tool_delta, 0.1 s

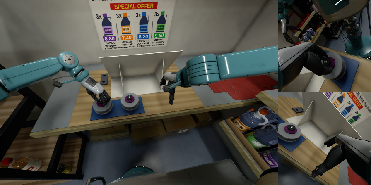R 129 353 312, 0 100 0, -16 0 99, 96, tips 15 -12 123, 24 105 125, 6 106 125. L -200 424 315, -1 100 0, -94 -1 34, 38, tips 15 -20 125, 24 -73 126, 6 -73 125. Base. Camera 526, 0 75 66, 100 0 0

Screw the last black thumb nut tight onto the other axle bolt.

R500500500t500500501i500500500m500500500 L500500499501500444501t500501500i500500500m500500500 B500500500
